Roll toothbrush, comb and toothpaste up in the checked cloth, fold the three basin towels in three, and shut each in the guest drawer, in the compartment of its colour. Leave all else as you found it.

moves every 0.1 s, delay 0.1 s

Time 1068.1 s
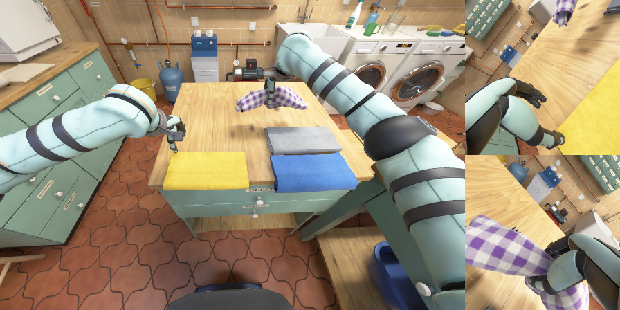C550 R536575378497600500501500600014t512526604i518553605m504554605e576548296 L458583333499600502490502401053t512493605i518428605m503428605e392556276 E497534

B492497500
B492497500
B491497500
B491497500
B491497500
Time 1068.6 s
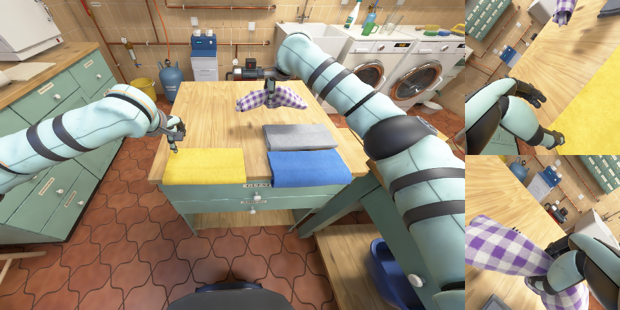C550 R536575378497600500501500600014t512526604i518553605m504554605e576548297 L458583333499600502490502401053t512493605i518428605m503428605e392556276 E497534

B491497500
B491497500
B492497500
B493497500
B494498500
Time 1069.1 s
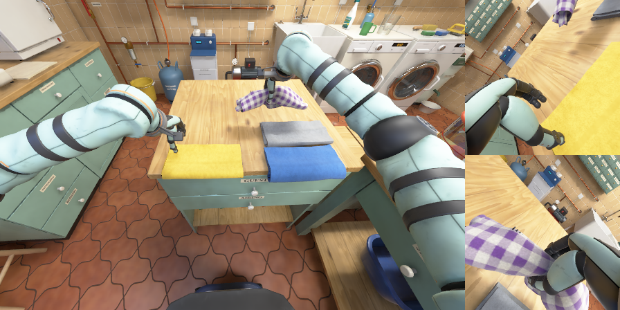C550 R536575378497600500501500600014t512526604i518553605m504554605e576549297 L458583333499600502490502401053t512493605i518428605m503428605e392556277 E497534

B496499500
B497499500
hold
hold
B499499500
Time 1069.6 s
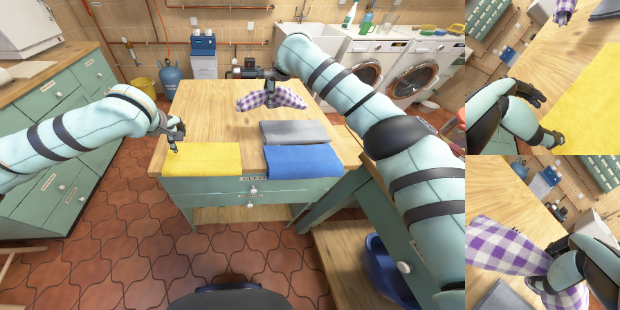C550 R536575378497600500501500600014t512526604i518553605m504554605e576549296 L458583333499600502490502401053t512493605i518428605m503428605e392556276 E497534

B497499500
B495499500
B494498500
B493497500
B492497500
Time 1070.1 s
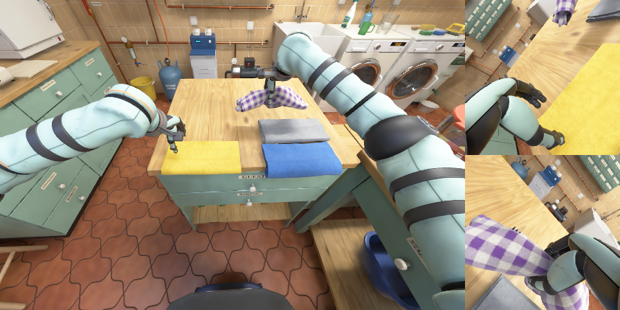C550 R536575378497600500501500600014t512526604i518553605m504554605e576548297 L458583333499600502490502401053t512493605i518428605m503428605e392556276 E497534

B492497500
B491497500
B490497500
B491497500
B491497500
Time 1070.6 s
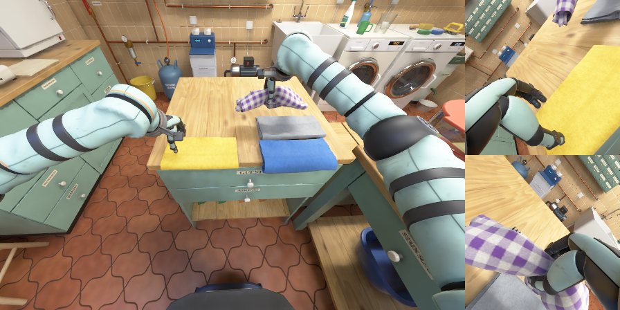C550 R536575378497600500501500600014t512526604i518553605m504554605e576548297 L458583333499600502490502401053t512493605i518428605m503428605e392556277 E497534

R501499499 B491497500
B492497500
B494497500
B495498500
B495499500
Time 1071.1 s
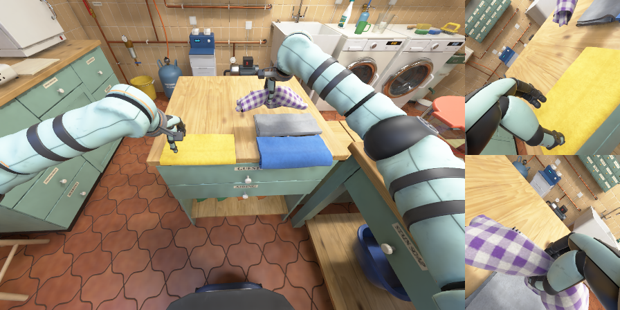C550 R536575378497600500501500600014t512526604i518553605m504554605e576549297 L458583333499600502490502401053t512493605i518428605m503428605e392556277 E497534

hold
B499499500
hold
B498499500
B496499500
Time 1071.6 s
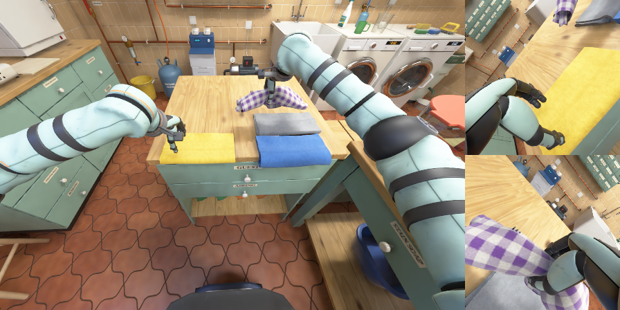C550 R536575378497600500501500600014t512526604i518553605m504554605e576549296 L458583333499600502490502401053t512493605i518428605m503428605e392556276 E497534

B495499500
B494498500
B493497500
B492497500
B492497500
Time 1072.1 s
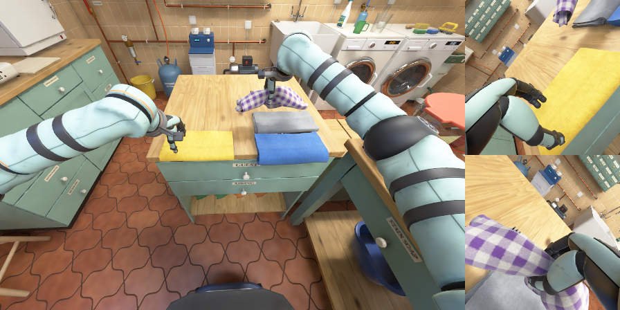C550 R536575378497600500501500600014t512526604i518553605m504554605e576548297 L458583333499600502490502401053t512493605i518428605m503428605e392556276 E497534

B491497500
B490497500
B491497500
B491497500
B491497500
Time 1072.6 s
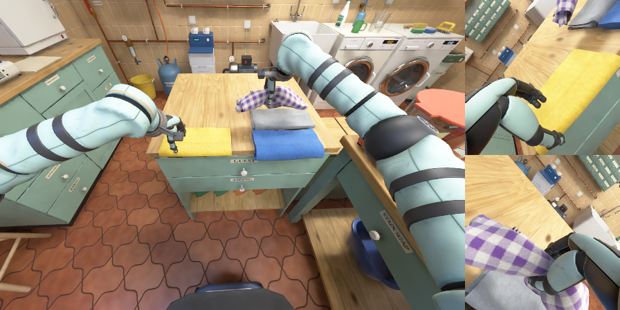C550 R536575378497600500501500600014t512526604i518553605m504554605e576549297 L458583333499600502490502401053t512493605i518428605m503428605e392556277 E497534

B492497500
B494497500
B495498500
B496499500
B497499500
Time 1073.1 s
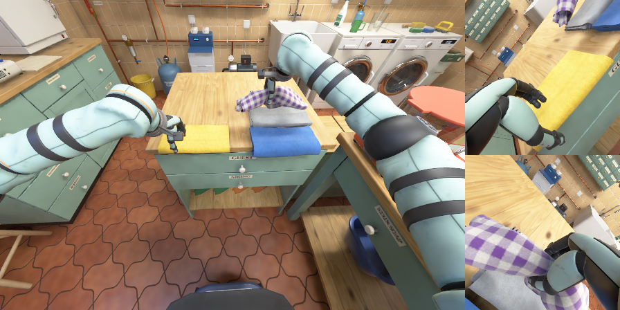C550 R536575378497600500501500600014t512526604i518553605m504554605e576549297 L458583333499600502490502401053t512493605i518428605m503428605e392556276 E497534

hold
hold
B498499500
B496499500
B495499500
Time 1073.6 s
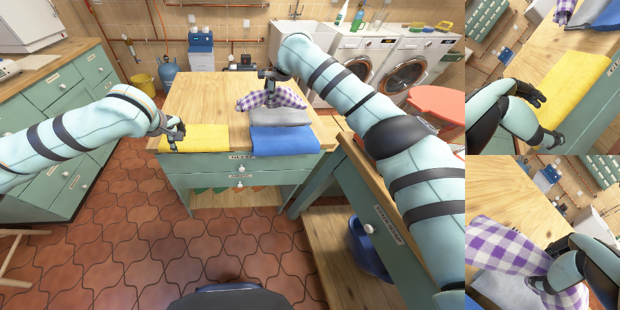C550 R536575378497600500501500600014t512526604i518553605m504554605e576548296 L458584333499600502490502401053t512493605i518428605m503428605e392556276 E497534

B494498500
B493497500
B492497500
B491497500
B491497500
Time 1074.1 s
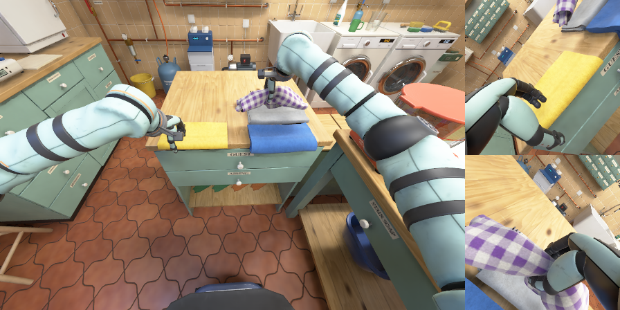C550 R536575378497600500501500600014t512526604i518553605m504554605e576548297 L458583333499600502490502401053t512493605i518428605m503428605e392556276 E497534

B491497500
B491496500
B491496500
B492497500
B492498500
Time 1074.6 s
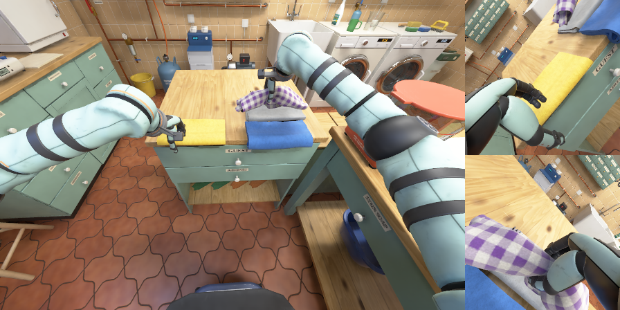C550 R536575378497600500501500600014t512526604i518553605m504554605e576549297 L458583333499600502490502401053t512493605i518428605m503428605e392556277 E497534

B493498500
B495498500
B497499500
B498499500
hold
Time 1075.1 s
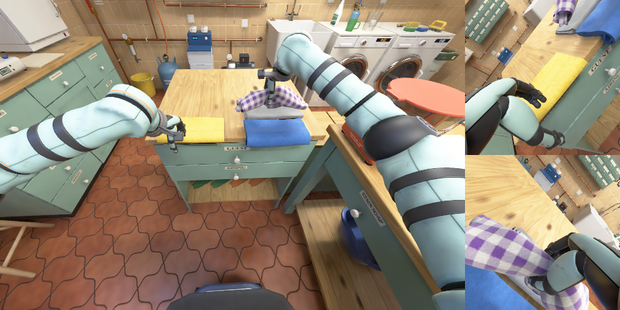C550 R536575378497600500501500600014t512526604i518553605m504554605e576549297 L458583333499600502490502401053t512493605i518428605m503428605e392556276 E497534

B499500500
B497500500
B496499500
B495498500
B494497500
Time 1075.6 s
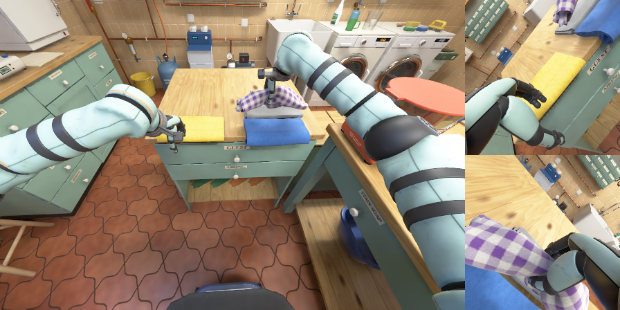C550 R536575378497600500501500600014t512526604i518553605m504554605e577549296 L458583333499600502490502401053t512493605i518428605m503428605e392556276 E497534

B493497500
B492497500
B491497500
B490497500
B490497500
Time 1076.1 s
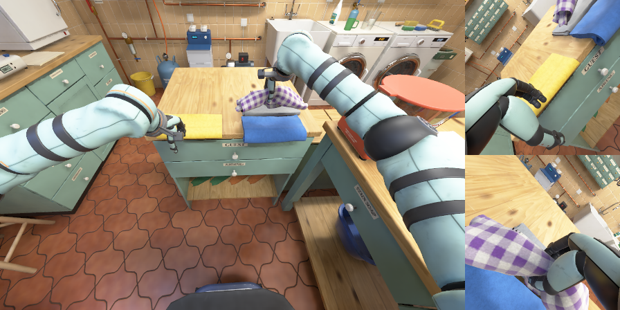C550 R536575378497600500501500600014t512526604i518553605m504554605e576548297 L458583333499600502490502401053t512493605i518428605m503428605e392556276 E497534

B491497500
B491497500
B492497500
B493497500
B494498500
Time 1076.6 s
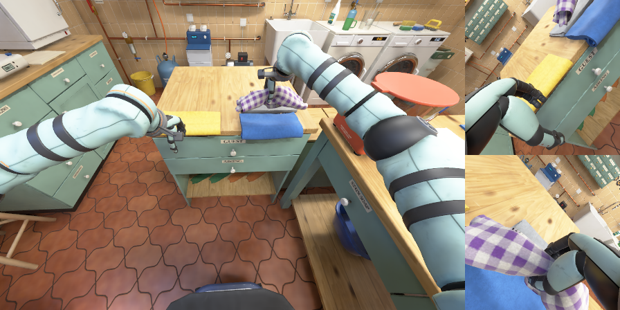C550 R536575378497600500501500600014t512526604i518553605m504554605e576549297 L458583333499600502490502401053t512493605i518428605m503428605e392556277 E497534

B495498500
B497499500
B498499500
hold
B499500500
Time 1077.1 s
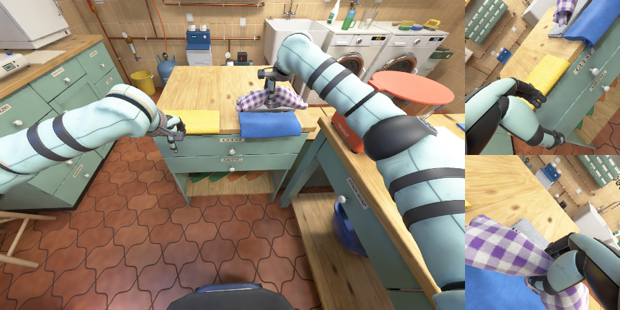C550 R536575378497600500501500600014t512526604i518553605m504554605e576549296 L458583333499600502490502401053t512493605i518428605m503428605e392556276 E497534

B498500500
B496499500
B494498500
B493497500
B492497500
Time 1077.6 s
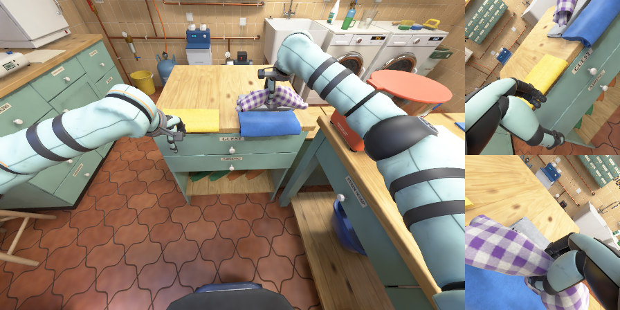C550 R536575378497600500501500600014t512526604i518553605m504554605e576548296 L458583333499600502490502401053t512493605i518428605m503428605e392556276 E497534

B492497500
B491497500
B491497500
B491497500
B491496500
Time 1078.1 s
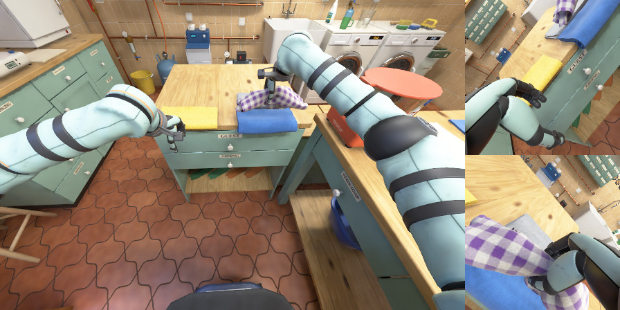C550 R536575378497600500501500600014t512526604i518553605m504554605e576549297 L458583333499600502490502401053t512493605i518428605m503428605e392556277 E497534

B491497500
B492497500
B493497500
B494498500
B495499500
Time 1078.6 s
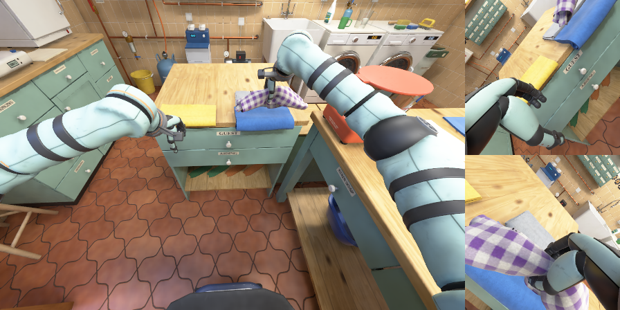C550 R536575378497600500501500600014t512526604i518553605m504554605e576549297 L458583333499600502490502401053t512493605i518428605m503428605e392556277 E497534

B496499500
hold
hold
B498499500
B495498500
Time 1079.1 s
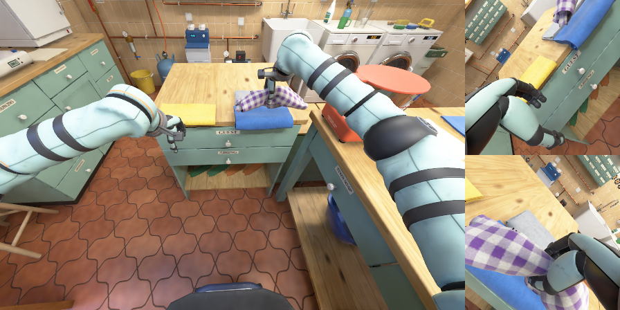C550 R536575378497600500501500600014t512526604i518553605m504554605e576549296 L458583333499600502490502401053t512493605i518428605m503428605e392556276 E497534

B493498500
B492497500
B492497500
B494498500
B495498500
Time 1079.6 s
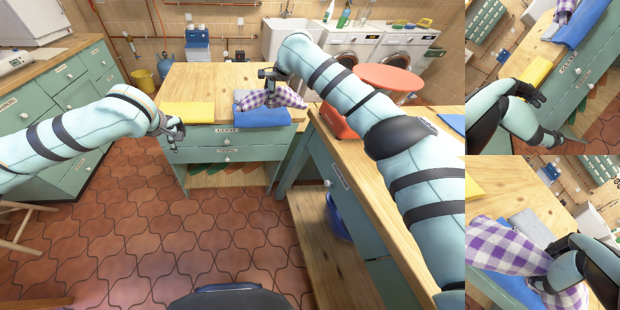C550 R536575378497600500501500600014t512526604i518553605m504554605e576549297 L458583333499600502490502401053t512493605i518428605m503428605e392556277 E497534

hold
hold
hold
hold
hold
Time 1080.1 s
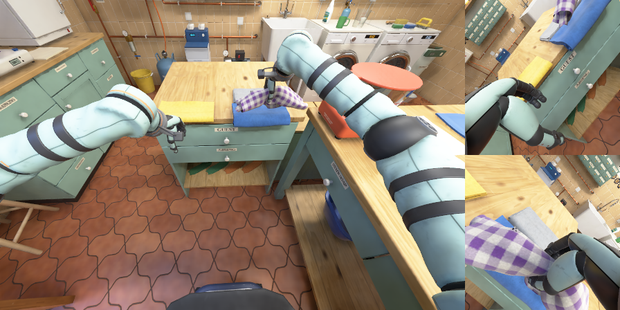C550 R536575378497600500501500600014t512526604i518553605m504554605e576548296 L458583333499600502490502401053t512493605i518428605m503428605e392556276 E497534

hold
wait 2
L505504502503505504500
L510509506507510507500
L511511508508511508500
L510512508508511508500
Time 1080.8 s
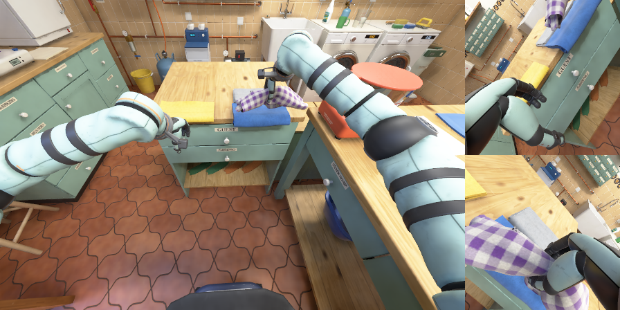C550 R536575378497600500501500600014t512526604i518553605m504554605e576549296 L461586336493599509480508402053t512493605i518428605m503428605e394559277 E497534

L510513507509512508500
L511513506509512508500
L510512506508511508500
L509511507508511508500
L510512506508512508500
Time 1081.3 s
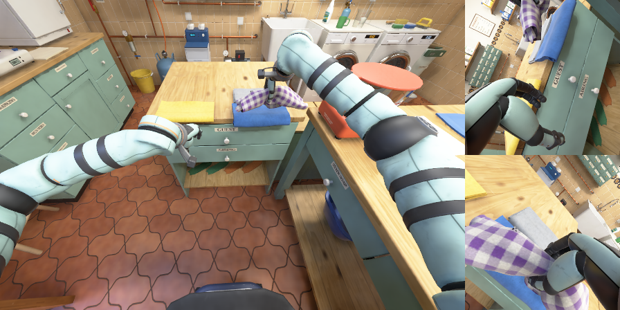C550 R536575378497600500501500600014t512526604i518553605m504554605e576549296 L467593341481594527457517411053t512493605i518428605m503428605e398566278 E497534

L510512506508512508500
L510511506509511507500
L510510505509511507500
L510511505508512508500
L511512506508512508500
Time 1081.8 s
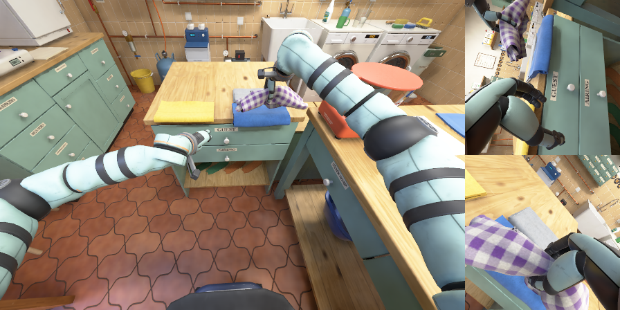C550 R536575378497600500501500600014t512526604i518553605m504554605e576549296 L473599346476585547435522427053t512493605i518428605m503428605e400571278 E497534

L511512507508512508500
L511513508508511508500
L511512507508511508500
L511512506508512507500
L511514509508512507500
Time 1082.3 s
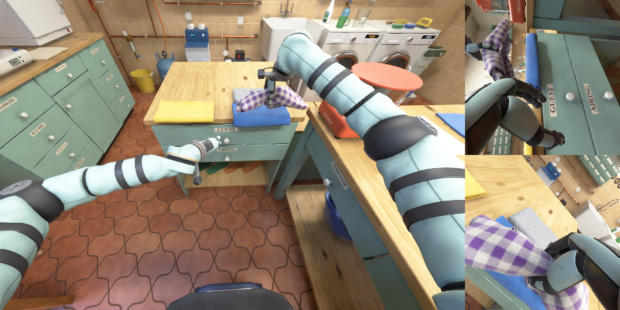C550 R536575378497600500501500600014t512526604i518553605m504554605e576548296 L480606351476573565418520447053t512493605i518428605m503428605e403574279 E497534

L511516513508511508500
L512516514508511508500
L512515514508511507500
L512516514508511507500
L512517514507511507500
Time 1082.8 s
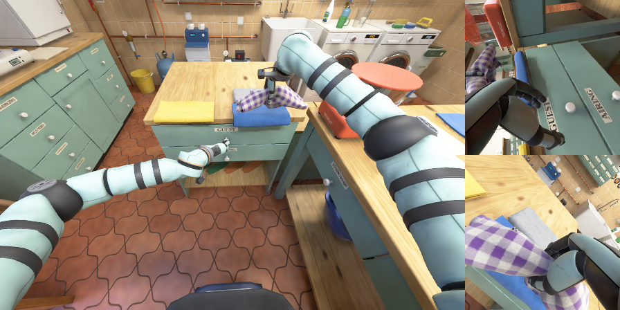C550 R536575378497600500501500600014t512526604i518553605m504554605e576549296 L488615359482558579406514469053t512493605i518428605m503428605e409577281 E497534

L513516514507511508500
L514515515508511508500
L513515515508511507500
L511514513507511507500
L506508507504507504500
